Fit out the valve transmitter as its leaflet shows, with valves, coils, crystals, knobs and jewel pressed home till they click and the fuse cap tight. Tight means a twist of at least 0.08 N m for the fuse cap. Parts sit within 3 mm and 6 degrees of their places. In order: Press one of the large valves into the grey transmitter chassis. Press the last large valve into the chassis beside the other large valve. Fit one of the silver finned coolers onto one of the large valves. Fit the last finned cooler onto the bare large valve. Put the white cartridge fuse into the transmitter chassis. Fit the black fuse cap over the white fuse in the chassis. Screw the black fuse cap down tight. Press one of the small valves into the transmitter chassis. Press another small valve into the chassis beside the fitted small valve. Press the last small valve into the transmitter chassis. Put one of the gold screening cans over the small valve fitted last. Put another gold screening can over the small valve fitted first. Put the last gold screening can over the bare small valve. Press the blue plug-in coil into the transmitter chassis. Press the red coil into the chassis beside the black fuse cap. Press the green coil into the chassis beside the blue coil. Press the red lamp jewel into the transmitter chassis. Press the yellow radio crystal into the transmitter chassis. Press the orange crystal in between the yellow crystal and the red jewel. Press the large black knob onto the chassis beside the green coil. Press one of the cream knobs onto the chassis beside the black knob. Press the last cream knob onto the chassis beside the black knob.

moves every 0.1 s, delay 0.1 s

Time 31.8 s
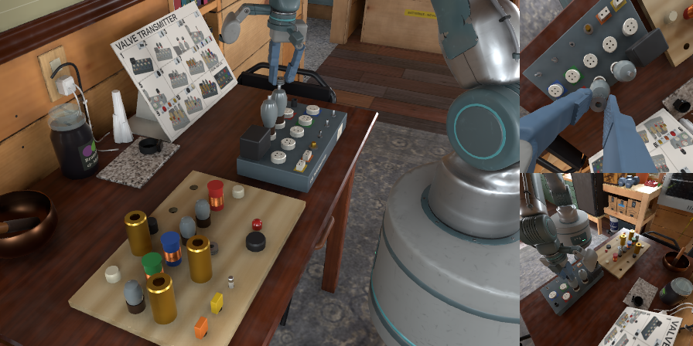C538 R512632521492600499402491482024e559515454

hold
R500501498
hold
R500501498
R500502497
R501504496
hold
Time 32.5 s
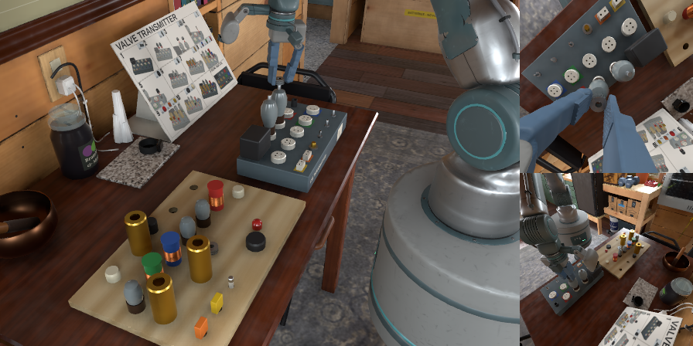C538 R512632520492600499402491482024e558515454

R501503498
R500503499
R500504499
hold
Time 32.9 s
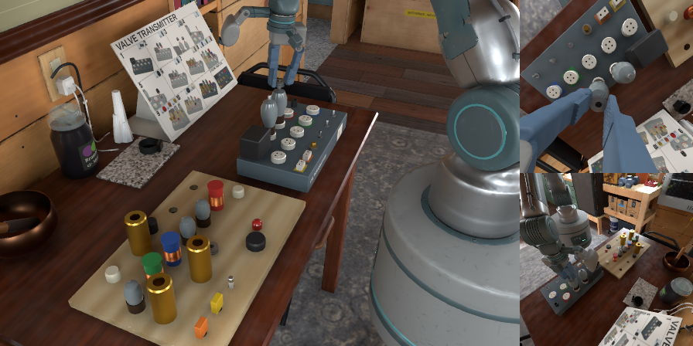C538 R512634520492600499402491482024e558515455

hold
hold
hold
R501504499
R501507499
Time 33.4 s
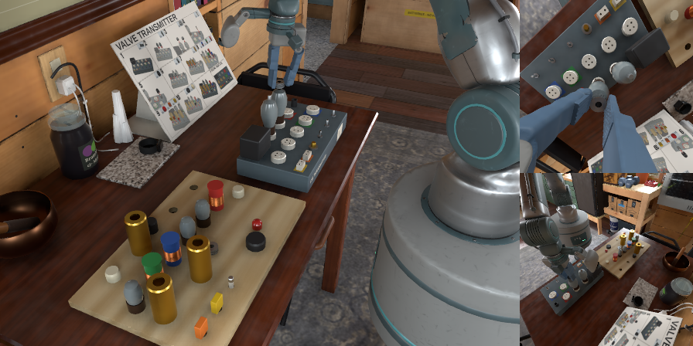C538 R512634520492600499402491482024e558515455

R501508499
R500505499
hold
hold
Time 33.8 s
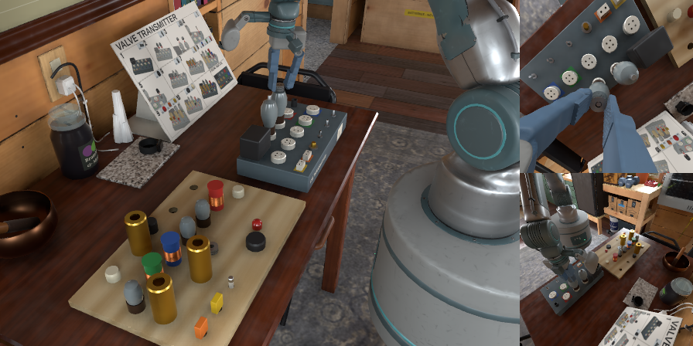C538 R512636520492600499402491482024e558516456

R500502499
R500502499500500500514
R500501499500500500508
hold
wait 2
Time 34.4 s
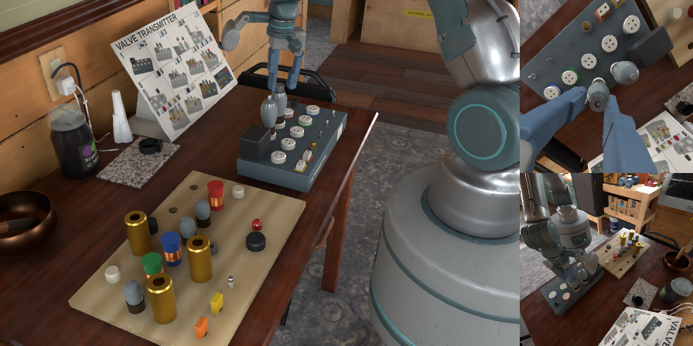C538 R512636520492600498402491482032e558516456

R499499498
R498497497
R497486495
R495477488500499500500
